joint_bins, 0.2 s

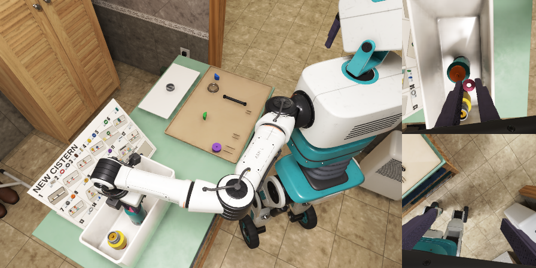R joints 122 48 -84 115 123 -106 73, 335 -191 1179, 0 0 -100, 0 -100 0, 128. L joints 80 136 -83 77 -82 93 -98, -14 733 1016, 1 -2 -100, -63 -78 0, 24. Torso joints 398. Base. Camera -344 604 1849, 53 -16 -83, -30 -96 0

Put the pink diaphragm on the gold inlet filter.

128 128 128 128 128 128 128 255 126 114 124 79 127 128 93 0 128 128 128 128
